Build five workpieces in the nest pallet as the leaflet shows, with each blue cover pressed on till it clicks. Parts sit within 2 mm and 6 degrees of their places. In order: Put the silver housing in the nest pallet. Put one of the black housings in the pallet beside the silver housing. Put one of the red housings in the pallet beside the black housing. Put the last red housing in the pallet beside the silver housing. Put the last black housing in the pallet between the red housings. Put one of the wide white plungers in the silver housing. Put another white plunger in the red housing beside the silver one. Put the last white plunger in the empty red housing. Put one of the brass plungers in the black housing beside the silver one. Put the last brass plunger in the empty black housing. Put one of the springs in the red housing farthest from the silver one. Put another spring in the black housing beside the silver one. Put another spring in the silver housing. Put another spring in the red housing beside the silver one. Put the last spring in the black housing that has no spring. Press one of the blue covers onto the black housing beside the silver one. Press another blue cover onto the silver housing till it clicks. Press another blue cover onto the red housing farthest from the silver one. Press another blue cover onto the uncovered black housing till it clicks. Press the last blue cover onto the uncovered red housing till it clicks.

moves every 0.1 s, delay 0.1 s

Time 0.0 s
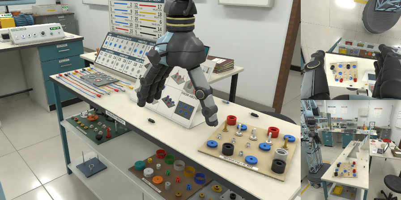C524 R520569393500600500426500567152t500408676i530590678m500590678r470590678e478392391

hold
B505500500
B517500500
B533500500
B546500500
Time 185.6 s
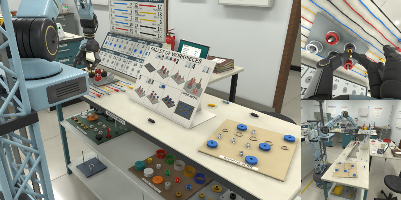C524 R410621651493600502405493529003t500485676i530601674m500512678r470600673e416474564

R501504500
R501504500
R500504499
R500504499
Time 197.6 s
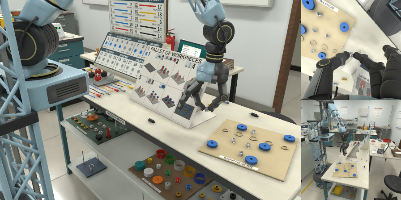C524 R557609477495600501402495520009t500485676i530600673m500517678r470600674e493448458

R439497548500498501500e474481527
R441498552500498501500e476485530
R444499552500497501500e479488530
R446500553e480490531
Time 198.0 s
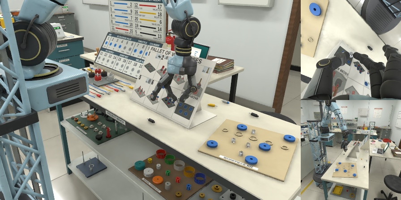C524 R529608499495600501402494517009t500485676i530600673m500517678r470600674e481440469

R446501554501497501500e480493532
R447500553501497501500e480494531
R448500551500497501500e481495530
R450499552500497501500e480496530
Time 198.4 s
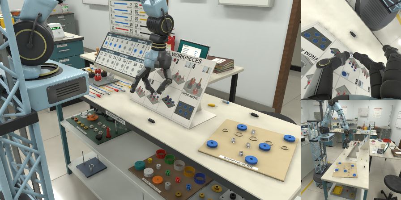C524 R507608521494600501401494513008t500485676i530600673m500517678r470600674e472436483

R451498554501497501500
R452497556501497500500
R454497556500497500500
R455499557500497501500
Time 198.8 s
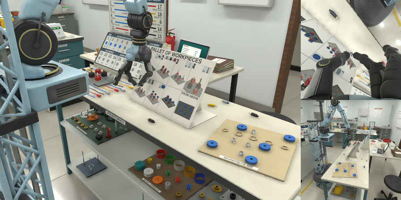C524 R486607544495600500401495509008t500485676i530600673m500517678r470600674e463435496

R456500558501497501500
R458500559501497501500
R460499562501497500500
R462500565e482512537
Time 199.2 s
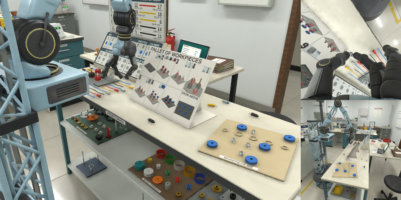C524 R468607568494600500400494505008t500485676i530600673m500517678r470600674e456438510

R463500567500497500500e482515539
R462501567500497501500e483518538
R462501567501497501500e483519537
R464500566501498500500e484520536
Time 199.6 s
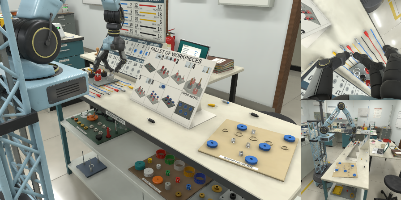C524 R452607596494600499400494501008t500485676i530600673m500517678r470600674e448444526

R466499566501498500500e485522535
R468500567501497500500
R468501568
R468502566501498500500
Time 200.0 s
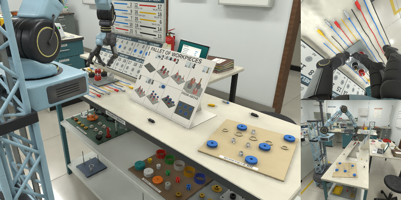C524 R438607624494600499400494498008t500485676i530600673m500517678r470600674e441454542

R469504563
R473504558502498500500
R476503553
R479502546
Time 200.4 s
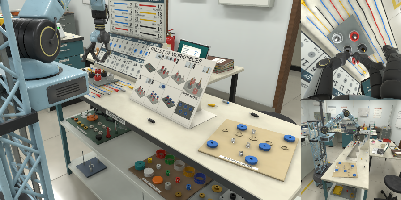C524 R426608650493600499400493495008t500485676i530600673m500517678r470600674e435468557

R482503540
R486509533
R489515526
R493519516
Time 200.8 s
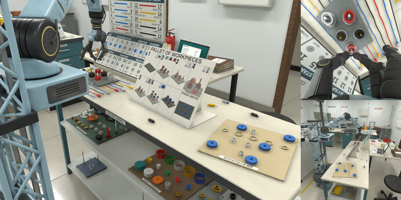C524 R419610665494600499400494495008t500485676i530600673m500517678r470600674e430481566

R497518507e494514509
R500514502
R501510500
R500505500
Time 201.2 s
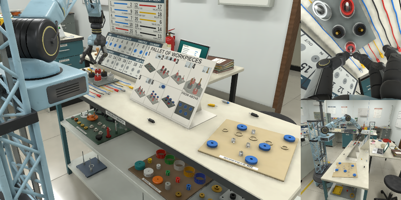C524 R417618669494600500400494495008t500485676i530600673m500517678r470600674e428488571

hold
hold
hold
R500501498
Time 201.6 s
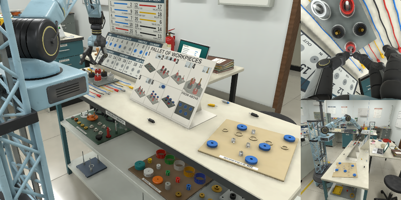C524 R417619669494600500400494495008t500485676i530600673m500517678r470600674e428489571

R499502497
R499504498
R500505499
R500505500
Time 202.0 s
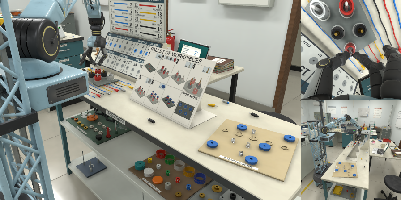C524 R417620669494600500400494495008t500485676i530600673m500517678r470600674e428489571

R500503500
hold
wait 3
R500501499
hold
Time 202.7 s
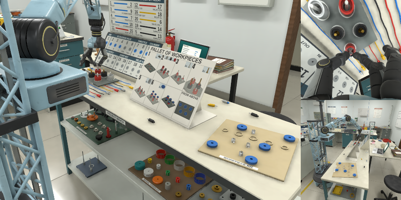C524 R417621669494600500400494495008t500485676i530600673m500517678r470600674e428490571

R501503500
R501503500
R500504500
R500503500
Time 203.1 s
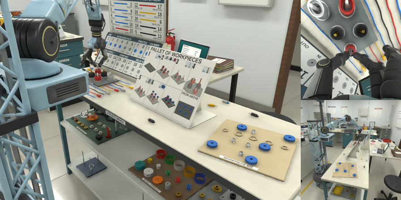C524 R417622669494600500400494495008t500485676i530600673m500517678r470600674e428490572

R500503500
R500503500
R500504500
R500504500
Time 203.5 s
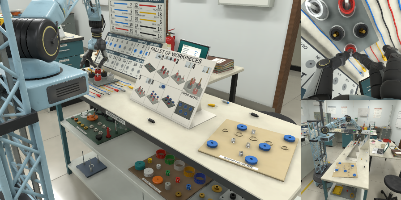C524 R417624669494600500400494495008t500485676i530600673m500517678r470600674e428491572

R501504499
R501503499
R500502499
hold
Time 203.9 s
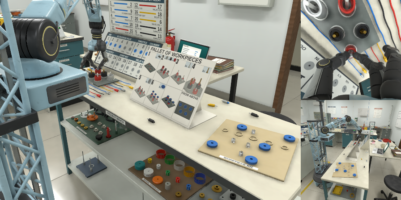C524 R417626669494600500400494495008t500485676i530600673m500517678r470600674e428492572

hold
hold
Rt500502499m500495498
Rt500501500m500499500
Rt500499500m500501500
